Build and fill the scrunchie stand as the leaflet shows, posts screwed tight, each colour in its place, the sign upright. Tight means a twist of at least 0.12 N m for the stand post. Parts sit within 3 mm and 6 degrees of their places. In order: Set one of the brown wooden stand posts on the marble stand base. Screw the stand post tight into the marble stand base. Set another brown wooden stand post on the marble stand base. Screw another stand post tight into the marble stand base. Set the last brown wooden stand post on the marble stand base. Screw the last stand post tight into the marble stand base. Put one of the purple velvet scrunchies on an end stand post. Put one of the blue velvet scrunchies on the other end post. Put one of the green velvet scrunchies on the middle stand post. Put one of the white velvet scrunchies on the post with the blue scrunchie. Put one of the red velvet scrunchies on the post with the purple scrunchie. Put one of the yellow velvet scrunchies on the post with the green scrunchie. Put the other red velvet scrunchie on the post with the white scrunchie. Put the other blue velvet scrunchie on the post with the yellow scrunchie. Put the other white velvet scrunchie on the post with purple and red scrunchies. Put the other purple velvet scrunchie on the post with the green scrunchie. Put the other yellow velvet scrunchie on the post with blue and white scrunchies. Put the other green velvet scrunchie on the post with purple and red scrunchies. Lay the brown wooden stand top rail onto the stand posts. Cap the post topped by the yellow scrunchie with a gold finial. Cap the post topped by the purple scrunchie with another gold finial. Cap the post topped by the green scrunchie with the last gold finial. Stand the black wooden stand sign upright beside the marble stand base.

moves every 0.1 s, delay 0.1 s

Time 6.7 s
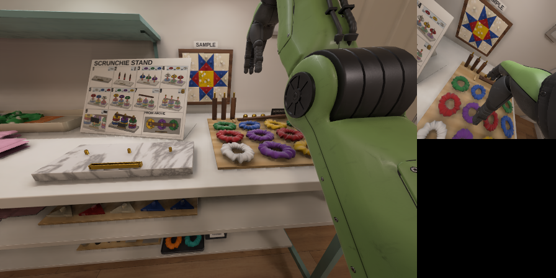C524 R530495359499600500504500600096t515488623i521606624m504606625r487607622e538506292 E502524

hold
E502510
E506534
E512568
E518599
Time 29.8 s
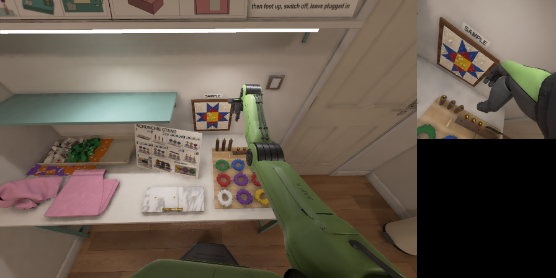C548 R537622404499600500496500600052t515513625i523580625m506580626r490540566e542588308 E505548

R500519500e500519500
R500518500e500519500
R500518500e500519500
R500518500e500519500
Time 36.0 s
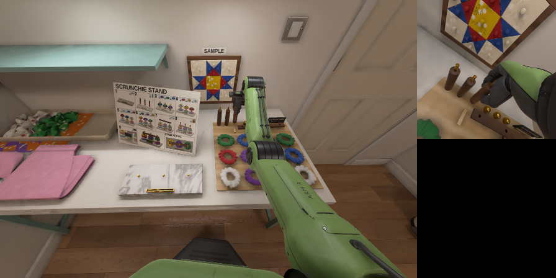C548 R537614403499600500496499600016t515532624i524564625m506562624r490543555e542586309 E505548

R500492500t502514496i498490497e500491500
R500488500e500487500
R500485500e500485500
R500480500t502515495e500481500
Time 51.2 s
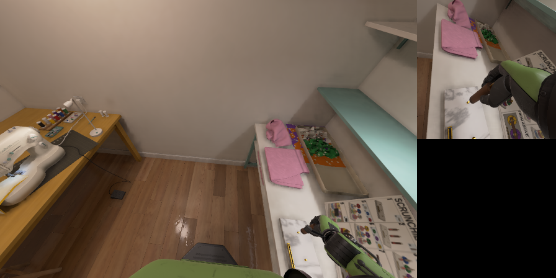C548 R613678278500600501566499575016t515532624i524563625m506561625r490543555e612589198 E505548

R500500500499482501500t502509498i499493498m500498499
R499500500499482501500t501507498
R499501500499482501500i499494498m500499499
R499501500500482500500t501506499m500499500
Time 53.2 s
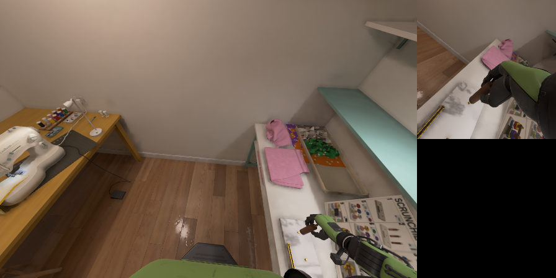C548 R612678278500600502501498600013t515534623i526563625m507560624r490542558e621575206 E505548

Rt506539479r500501498
Rt505532484i494478491m499485492
Rt509517492m501498499
Rt511516493i486477490
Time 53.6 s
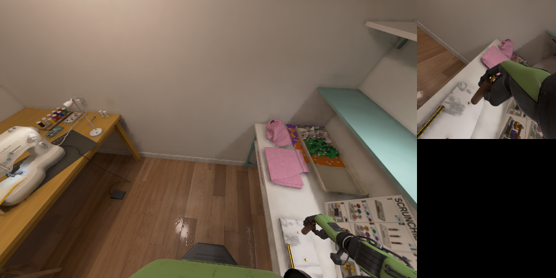C548 R612678278500600502501498600001t512542621i532566626m505550620r490543556e621575206 E505548

R500502500i488473489
R500508500t509519491i490470487e500508500
R500515500e500515500
R500517501t507522489i492468486e500517500
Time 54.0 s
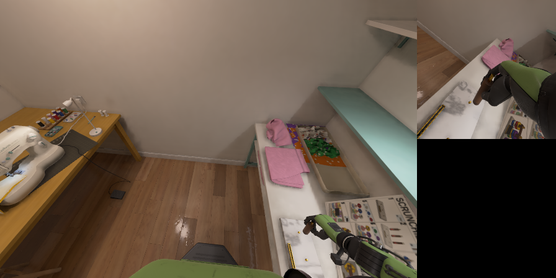C548 R612678277500600502501498600002t519539622i519570627m505542615r490543556e621575206 E505548

R500512501t503524489i501467487m501509506e500513500
Rt497520491i503470489m501512508
R499500500t495520491m501509505
hold
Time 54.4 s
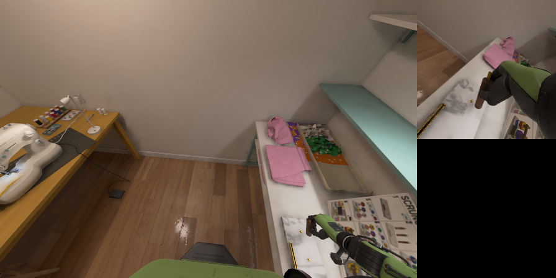C548 R612678278500600502501498600003t523538622i518570626m505544617r490543556e621575206 E505548

Rt494520491
hold
Rt492516494i503477493m501511507
R500500500500499501500t492512495i503479493m501513507
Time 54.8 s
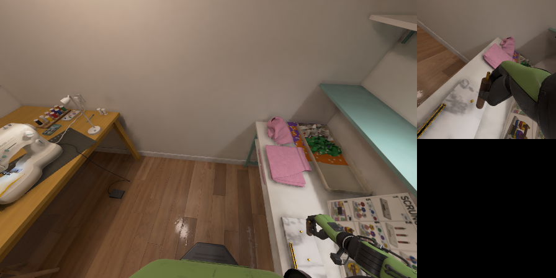C548 R612678278500600502501498600004t520538623i519570626m505544617r490543556e621575206 E505548

R500499500501498503500t492510496i502480494m501514507
R501498500501496506500t497508497i499481494m501511505
R503498499502496507500t500505498i497479493m500508504
R503499499503497508500t504507498i497482494m500497499
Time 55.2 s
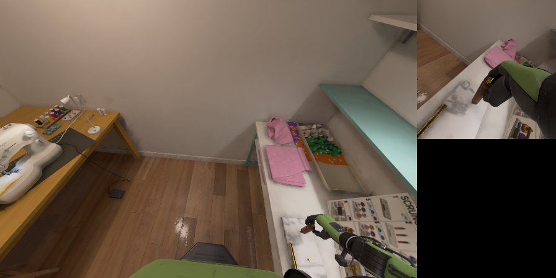C548 R613678278493600503496496600009t509536622i525563625m506556623r490543556e622574207 E505548

R502499498504498508500t507507499i497486496m500497499
R502498498504499508500t508506499i498492498m500499500
R502498498504500508500m500502501
R502499499505501508500t506509498i499493498
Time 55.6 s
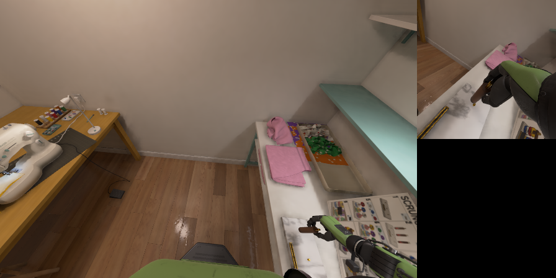C548 R613677277481598509495490599011t513532624i524562625m506554623r490543556e621575206 E505548

R502499499505502507500t504509498
R502499499505502507500
R502499498504503507500
R502500498504503507500
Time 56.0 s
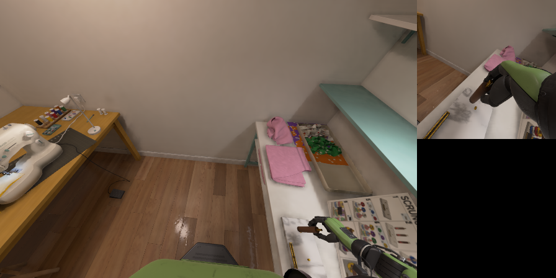C548 R614676277471594516500483599011t514532624i524562625m506555623r490543556e619579203 E505548

R502500499504503507500
R500500499503503505500
R500500500502502503500
hold
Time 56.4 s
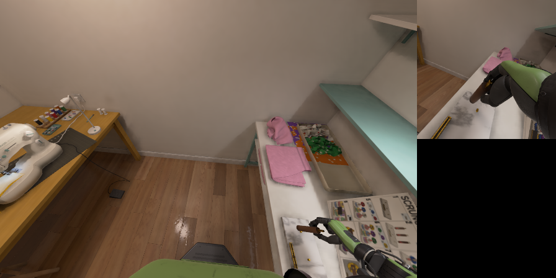C548 R614676277464591522505478598011t514532624i524562625m506555623r490543556e616583201 E505548

hold
R500501502498501499500
R500502503496502498500
R500503504494504496500
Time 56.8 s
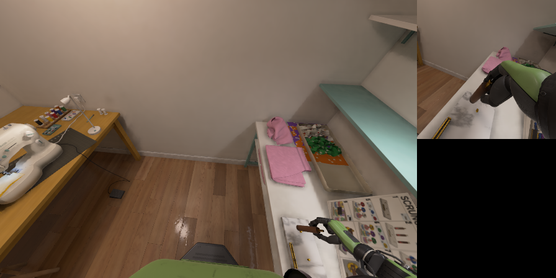C548 R614677277466592520507481598011t514532624i524562625m506555623r490543556e617582202 E505548

R500504504493506495500
R500503504492507494500t504509498
R500503502492508494500
R500502502493508494500
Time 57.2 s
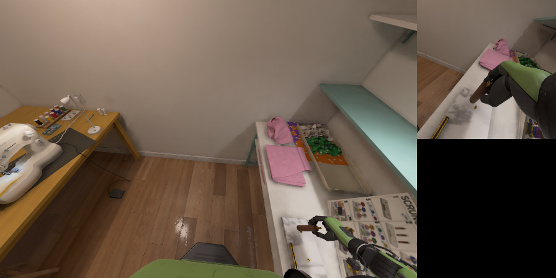C548 R615678278475596512515491598011t514532624i524562625m506555623r490543556e619579203 E505548

R500501501493507494500
R500499501493507494500
R500499500493507494500
R500499499494506495500t500507498i499497500m500499500
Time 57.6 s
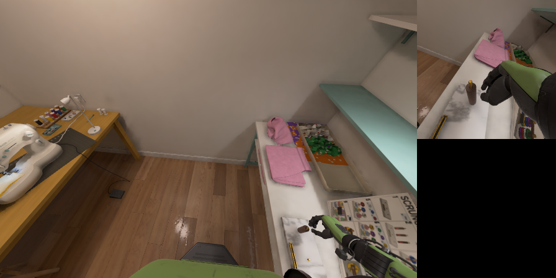C548 R615679278484599505525499597000t517540623i523555623m506555623r490543556e620577205 E505548

R500499499496504496500t499506498i500498500m500498500
Rt498498502i501501502m500499502r500497510
Ri501500501m500499502
Rt499497502i501499501m500498501
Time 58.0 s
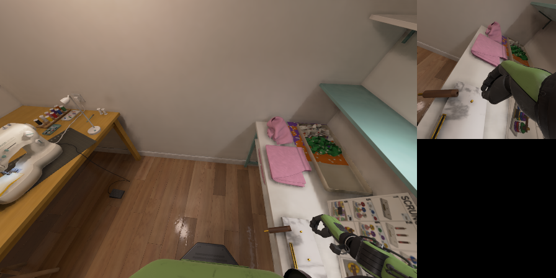C548 R615678278488599502529502596000t516541623i524555625m506554625r490540563e621575206 E505548

Rt499502501i500496501m500496501
Rt500504500
Rt500502499i499499499m500499499
Rt501512496i498494497m500494497r500501498
